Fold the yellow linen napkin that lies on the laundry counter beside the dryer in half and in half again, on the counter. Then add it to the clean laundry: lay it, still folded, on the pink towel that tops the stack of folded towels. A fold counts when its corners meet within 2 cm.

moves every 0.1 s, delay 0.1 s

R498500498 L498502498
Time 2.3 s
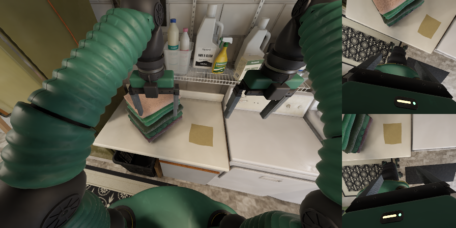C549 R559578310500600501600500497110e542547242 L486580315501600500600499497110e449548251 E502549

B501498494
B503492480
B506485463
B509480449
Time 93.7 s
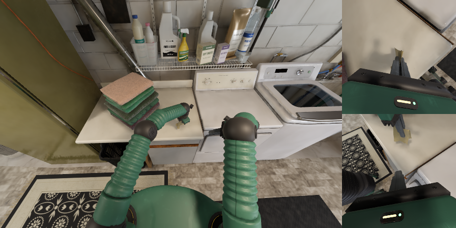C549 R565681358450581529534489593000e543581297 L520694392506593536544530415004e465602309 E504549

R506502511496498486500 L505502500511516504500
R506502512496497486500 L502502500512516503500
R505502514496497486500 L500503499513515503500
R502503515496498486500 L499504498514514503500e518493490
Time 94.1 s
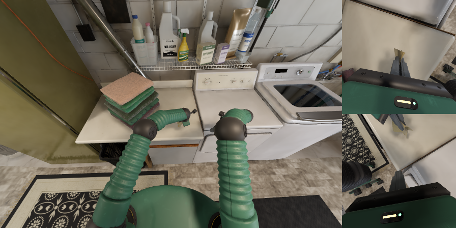C549 R569682363465591522528488595000e536584299 L523695392511586549522546414004e466596307 E504549

R498504517495498487500 L499504497516513502500e528492485
R495505516496497488500 L497505495515511502500e533494482
R492505513497498490500 L495507492512508502500e529500486
R490504510498499491500 L495507492510505502500e514506496
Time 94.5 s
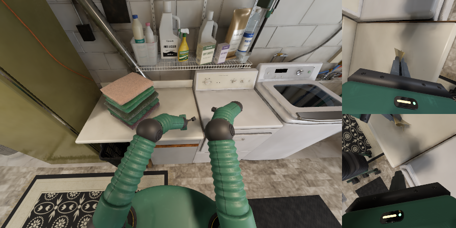C549 R568683370481597515523490597000e530590301 L523696392518576563505563422004e475591301 E504549

R488503510499499492500 L495506494510504500500e501509504
R483504511498498492500 L495506494512504499500e498512507
R473506513497498490500 L497509491516504499500
R464509514497498490500 L499510487518502499500
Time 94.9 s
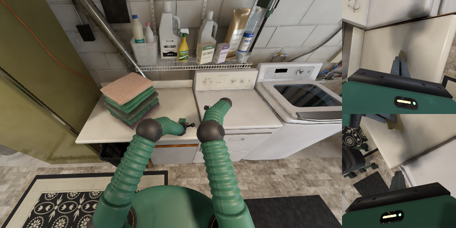C549 R563685375492599511519490598000e523596302 L523698390521565573500574433004e469594305 E504549

R458511515498499494500e496519506 L499512483517501499500
R456513515e505514506 L499512481516501500500
R456516513e507511505 L499513480515500501500
R457518511e508512506 L498512481513500501500
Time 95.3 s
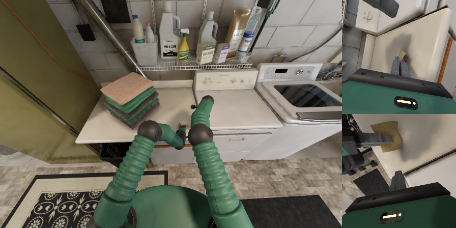C549 R546690381500600508518492598000e519602303 L524703383523547585500588452004e473603307 E504549

R461519508e507513506 L498509482510500500500
R468517505e507511505 L497507485507500500500
R476514503e508508504 L497505489505500500500
R484510501e509505504 L497503493
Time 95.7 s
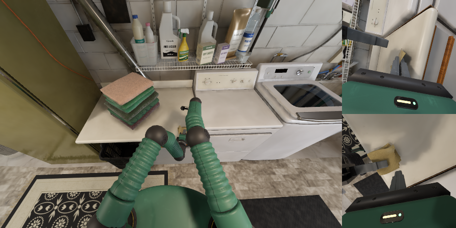C549 R531697384500600508518492598000e517606304 L523707376523536590500593463004e477610307 E504549

L498501496502500500500
R497502500
hold
hold
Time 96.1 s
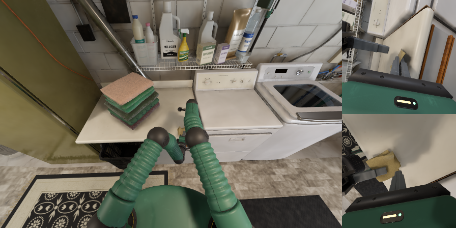C549 R529699385500600509518491598000e517607304 L523707375523534591500594465004e478611307 E504549

hold
hold
R499500499 L499500500
R500500499
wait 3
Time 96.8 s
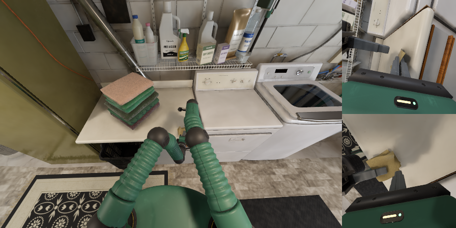C549 R529699385500600509518491598000e517607304 L523707375523534591500594465004e478611307 E504549

L498499499500500500515
L498498499
hold
L498499500
hold
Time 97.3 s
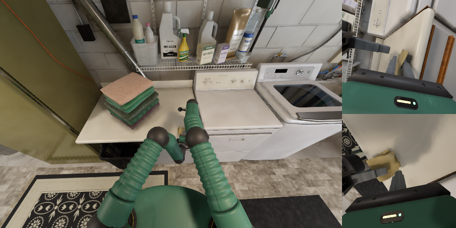C549 R529699385500600509518491598000e517607304 L523706375523534591500594465019e477610307 E504549

hold
hold
hold
R501509498500500499500
R503518496
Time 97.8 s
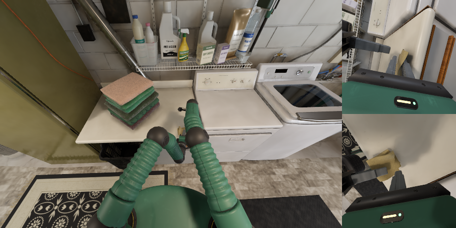C549 R529700385500600509518491598000e517608304 L523706375523534591500594465019e477610307 E504549

R503522496
R502521496
R501517497
R500513498
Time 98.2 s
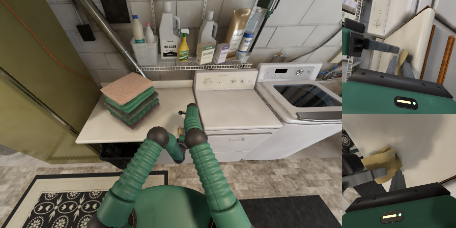C549 R531709383500600508518492598000e517611305 L523706375523534591500594465019e477610307 E504549

R499508499
R498505500
R499504500
R499503499
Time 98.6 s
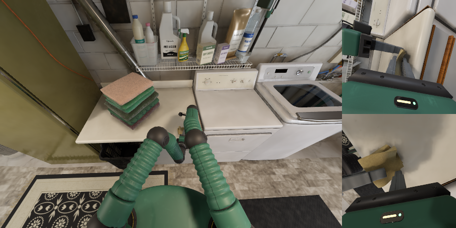C549 R531711383500600509518491598000e517613305 L523706375523534591500594465019e477610307 E504549

hold
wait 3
L499500497501499500500
L500500495
L500501492501498501500
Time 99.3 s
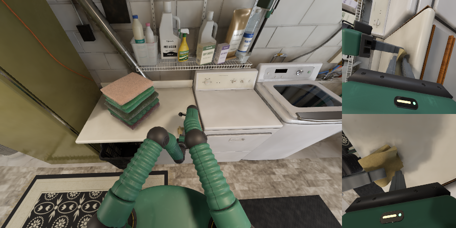C549 R531711383500600509518491598000e517613305 L524706375522534591500594466019e478610306 E504549

L500501490501496502500
L500501488500494502500
L501500487500494502500
L501500487500493502500e515507492
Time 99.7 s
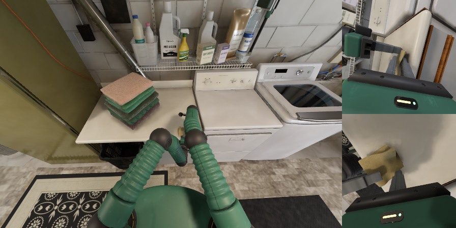C549 R531711383500600509518491598000e517613305 L524706371516534593500594466019e482611304 E504549

L500501488500493503500e513511494
L499501491500495502500
L499501494501497501500
hold
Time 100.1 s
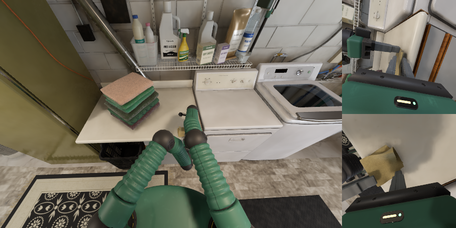C549 R531711383500600509518491598000e517613305 L525706366508534594500594466019e484612304 E504549

hold
L498500499
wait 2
R499501500 L498503499500500500482
L498506500499500500500
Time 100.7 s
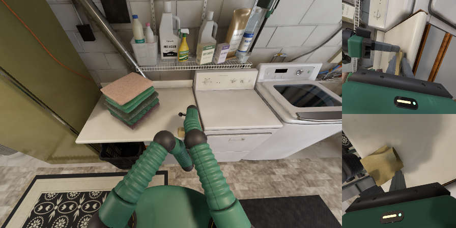C549 R531711383500600509518491598000e517613305 L525706366507534594500594466019e484613304 E504549

R499499500
R499497500 L498503499
R498493501501500500500
R497490503502500500500
